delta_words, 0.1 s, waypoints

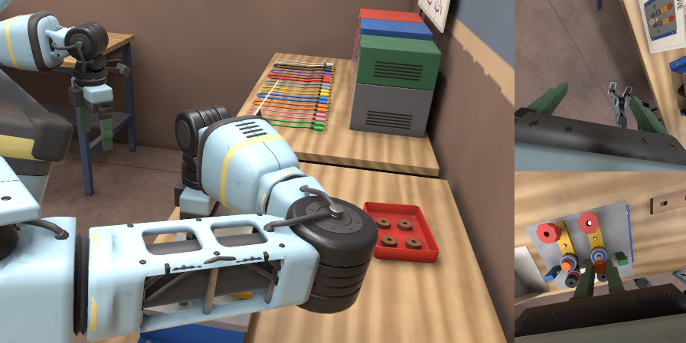R -64 495 703, 0 100 -1, -17 -1 -99, 21. L -334 447 1034, 0 100 0, 62 0 -78, 110. Base. Camera 654, 2 45 89, 100 -6 0

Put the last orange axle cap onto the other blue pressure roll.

R away 2 tipaway 1 close 21 L up 1 tipaway 0 B500500500
